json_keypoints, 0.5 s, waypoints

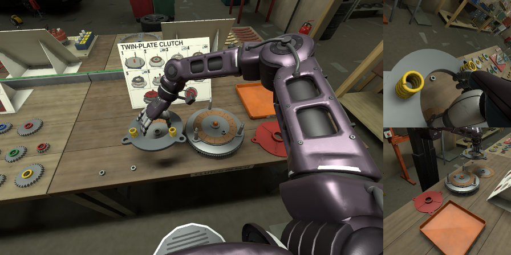R 487 7 999, 1 -5 -100, -29 96 -5, 78, tips 23 16 108, 20 107 93, 2 107 103, -12 99 99, -32 103 71. Base. Head -13 52. Camera 128 -19 1432, 60 -14 -79, -23 -97 0
{"arm": {"points": [485.4, 12.9, 1118.7, 501.1, -40.2, 1001.4, 472.4, 53.7, 996.3], "thumb": [22.9, 15.9, 107.6], "index": [20.1, 106.7, 93.3], "middle": [2.1, 106.9, 103.3], "ring": [-12.4, 98.6, 99.2], "little": [-32.3, 103.4, 71.3]}, "base": [0.0, 0.0, 0.000], "head": [-0.231, 0.907]}

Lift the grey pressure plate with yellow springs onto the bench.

{"arm": {"points": [484.5, 13.8, 1125.1, 500.6, -39.2, 1007.4, 471.3, 56.9, 1003.1], "thumb": [35.7, -29.6, 91.3], "index": [25.0, 119.8, 82.2], "middle": [-0.6, 124.3, 90.5], "ring": [-24.7, 116.1, 86.2], "little": [-32.1, 103.9, 70.8]}, "base": [0.0, -0.2, 0.000]}
